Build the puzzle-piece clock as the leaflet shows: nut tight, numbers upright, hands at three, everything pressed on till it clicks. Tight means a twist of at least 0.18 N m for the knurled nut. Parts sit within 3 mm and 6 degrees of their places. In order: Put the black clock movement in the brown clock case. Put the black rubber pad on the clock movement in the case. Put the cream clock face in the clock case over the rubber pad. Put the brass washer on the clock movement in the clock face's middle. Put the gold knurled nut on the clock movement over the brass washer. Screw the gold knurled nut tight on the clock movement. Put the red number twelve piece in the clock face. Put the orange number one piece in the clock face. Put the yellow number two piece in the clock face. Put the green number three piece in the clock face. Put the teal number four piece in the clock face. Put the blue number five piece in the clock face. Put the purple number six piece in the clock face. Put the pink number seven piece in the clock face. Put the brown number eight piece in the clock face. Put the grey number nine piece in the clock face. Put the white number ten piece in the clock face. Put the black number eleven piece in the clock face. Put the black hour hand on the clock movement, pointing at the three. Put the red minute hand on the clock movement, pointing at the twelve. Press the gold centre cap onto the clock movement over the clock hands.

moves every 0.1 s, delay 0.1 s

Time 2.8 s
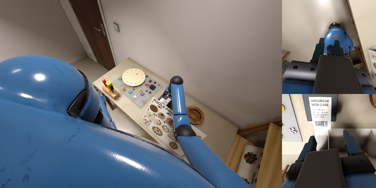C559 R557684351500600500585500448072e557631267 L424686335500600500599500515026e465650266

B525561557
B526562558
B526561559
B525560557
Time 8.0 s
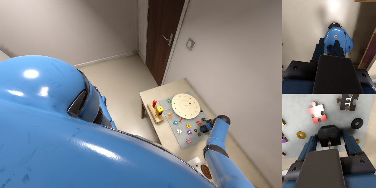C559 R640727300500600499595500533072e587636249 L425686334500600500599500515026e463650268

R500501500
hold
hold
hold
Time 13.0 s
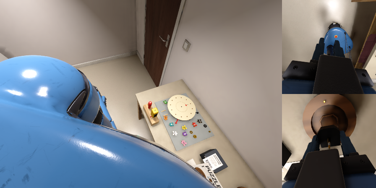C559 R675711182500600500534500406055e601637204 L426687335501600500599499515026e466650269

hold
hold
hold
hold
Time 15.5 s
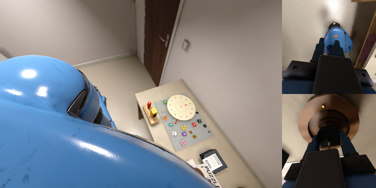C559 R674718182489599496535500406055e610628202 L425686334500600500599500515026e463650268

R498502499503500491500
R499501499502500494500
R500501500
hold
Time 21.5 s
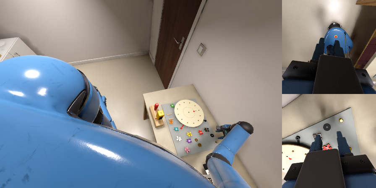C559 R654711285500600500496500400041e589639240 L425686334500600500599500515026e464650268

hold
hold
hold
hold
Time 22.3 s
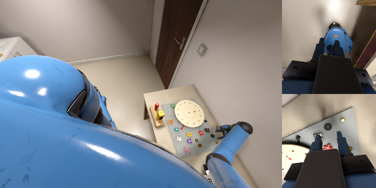C559 R654712285500600500496500400041e589639240 L425686334500600500599500515026e463650268

R500520502
R498517501
R499510501
R499505501
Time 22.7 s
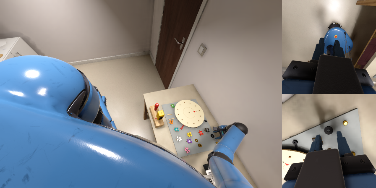C559 R653720286500600500496500400041e590638242 L425686334500600500599500515026e463650268

hold
hold
hold
hold
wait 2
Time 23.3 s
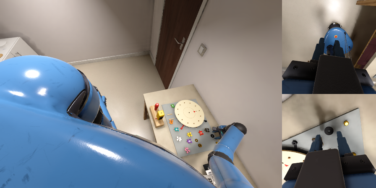C559 R653721286500600500496500400041e591637242 L425686334500600500599500515026e463650268

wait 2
R500508500
R500516500
R500519500
R500518500
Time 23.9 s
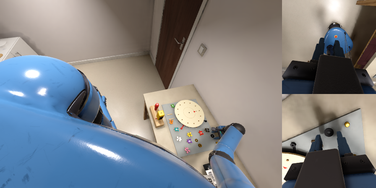C559 R653724286500600500496500400041e592636243 L425686334500600500599500515026e463650268

R500511500
R501504500500500500484
R500501500
R499501499
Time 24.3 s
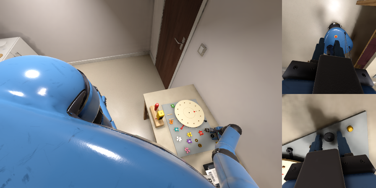C559 R653730286500600500496500400041e595634245 L425686334500600500599500515026e463650268

hold
R500500500
hold
hold
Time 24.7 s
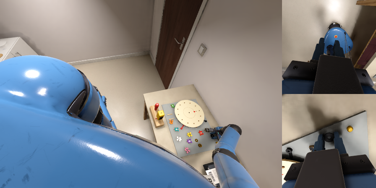C559 R653730286500600500496500400027e595634245 L425686334500600500599500515026e463650268

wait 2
R500494500
R500485500
R501473499
R502465496
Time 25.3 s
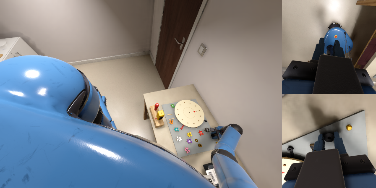C559 R653727286500600500496500400028e593636244 L425686334500600500599500515026e463650268

R504470485
R508481472500499500500
R513490459
R516496451
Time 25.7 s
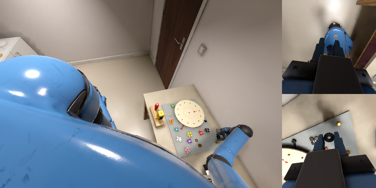C559 R655714279500600500496500400028e589640238 L425686334500600500599500515026e463650268

R516500448500499500500
R515501448
R514500448499499500500
R515498449499499500500
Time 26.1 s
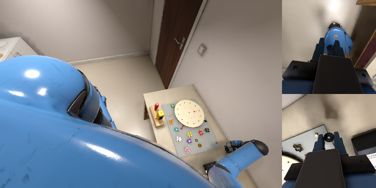C559 R662714257500600501498501400028e588642229 L425686334500600500599500515026e463650268

R515500449499499500500
R516502449499499500500
R514501449500499500500
R509499449500499500500
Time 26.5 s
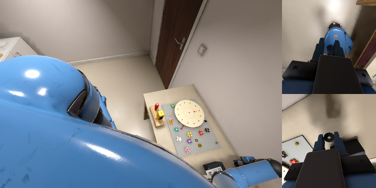C559 R669714234500600500499500400027e591642222 L425686334500600500599500515026e463650268

R502499449499499500500
R497499448499499499500
R494499447499499499500
R494500446500499500500
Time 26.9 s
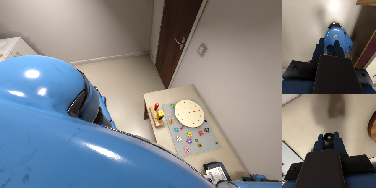C559 R670714211500600500501500400028e591642214 L425686334500600500599500515026e463650268

R495499446500499500500
R495499446499499500500
R496499446499499500500
R497499445499499500500
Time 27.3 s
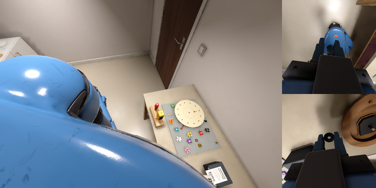C559 R668713187500600500503500400027e591641206 L425686334500600500599500515026e463650268

R496499448500499500500
R495499454500499500500
R497500466499499500500
R498501478
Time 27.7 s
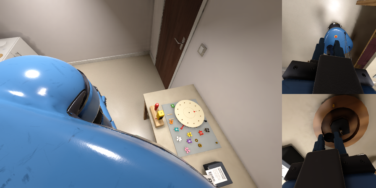C559 R666713164500600501504501400027e595638196 L425686334500600500599500515026e463650268

R499501490
hold
hold
hold
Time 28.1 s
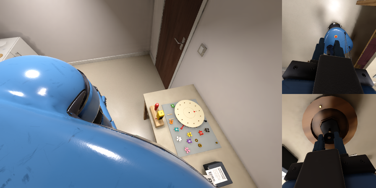C559 R665714158500600500505500400027e596636194 L425686334500600500599500515026e463650268

R499505499
R498511498
R499516498
R500518499
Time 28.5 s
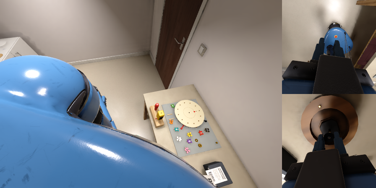C559 R665716158500600500505500400027e597636193 L425686334500600500599500515026e463650268

R500518500
R500518500
R500515500
R500511500
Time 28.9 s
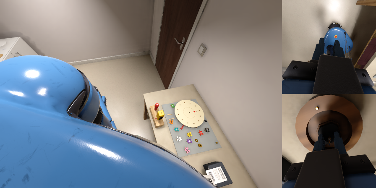C559 R665725157500600500505500400027e600633191 L425686334500600500599500515026e463650268

R500508500
R500507500
hold
hold
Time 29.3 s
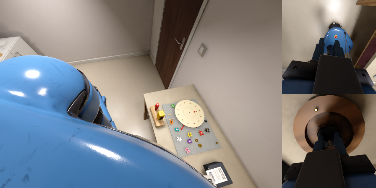C559 R666726157501600500505500400028e604630189 L425687334500600500599500515026e464650267

R500505500 L510500502500502500500
R500503500500500500511 L518502505500504500500
L529506510500506500500
R500501500 L540509516500509500500
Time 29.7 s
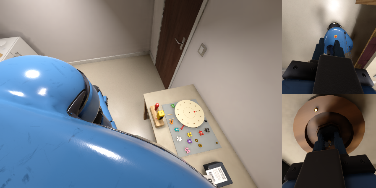C559 R666726157500600500505500400028e603631190 L429687336500600500599500512026e463650267

R500494500 L547510518501511500500
R499482500 L550511518501511500500
R499464499 L549511518500511500500
R499451499 L548512519500512499500
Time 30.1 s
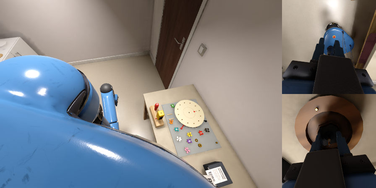C559 R665723157500600500505500400039e599634192 L448692343499600500600501497026e461650266

R499445500 L548512519500512499500
R498445503 L549511519500511499500
R496451508500499501500 L551511520501511499500
R492460515500498501500 L552512521501512499500
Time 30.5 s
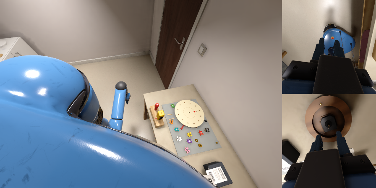C559 R665700157501600500505500400039e594638194 L470697351499600499598501479026e461650273

R486473528501496501500 L552511520500512499500
R480485541501495501500 L551510520500511499500
R475494550500494500500 L550511521500511499500
R472498555500493500500 L550511522500511499500
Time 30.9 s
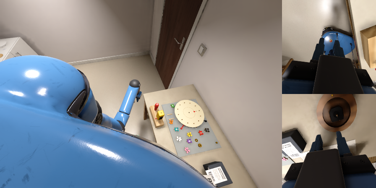C559 R659687169500600500510500401039e586642201 L492702360499600500593501462026e465649285

R470500558501492501500 L550511522501512499500
R469500558501493501487 L549511520501512499500
R470501557501493501500 L547510519500511499500
R470502557501493501500 L544509517500510499500
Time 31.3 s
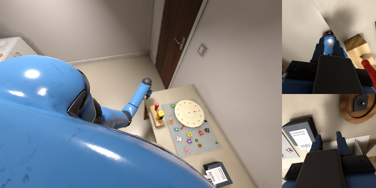C559 R647687194500600499521499402039e571648211 L514708368499600500585501447026e476645298

R471501555500493500500 L533507513501508499500
R471499555500492500500 L521504509501505499500
R471499554501493500500 L509501505
R471499554501493500500
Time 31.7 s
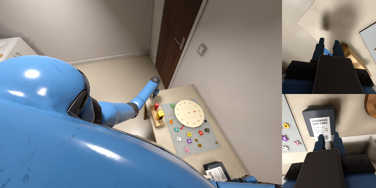C559 R634687218500600499532499405026e557650216 L529711374500600500577500437026e485639308

R470501554501493501500
R470503553501493501500 L500500500500500500500
R470502553501493500500
R470501553501493500500
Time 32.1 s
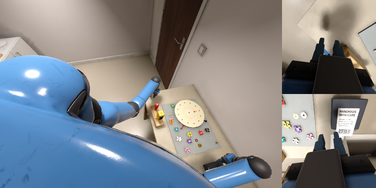C559 R622687242500600499542499409026e550650215 L530711374500600500577500437026e486638309

R471500554501492501500
R472498555501492501500
R471498556501493501500
R470499555501493501500
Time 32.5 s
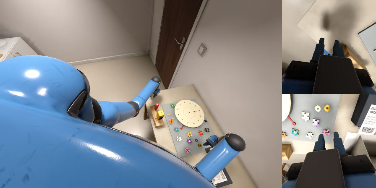C559 R609687266500600499552499415026e552650215 L530711375500600500577500437026e486638309

R471499556501493501500
R471499557501493500500
R471500557501493500500
R470500557501493501500
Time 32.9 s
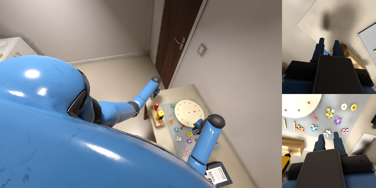C559 R596687291501600499561499420026e558650224 L530711375500600500577500437026e486638309

R470499557501493501500
R470498556501493501500
R470499556501493501500
R471500555501493500500
